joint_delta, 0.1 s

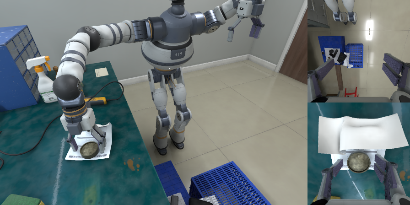R joints 128 57 48 51 -66 -73 7, 473 -538 26, 5 -2 -100, 33 94 0, 84. L joints 160 41 71 107 -51 -95 61, 343 167 259, 0 0 -100, 0 100 0, 120. Torso joints 393. Camera 909 -444 480, -76 26 -59, 35 94 -4

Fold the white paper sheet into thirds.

R521513537509464456510506 L498500499501499501500500
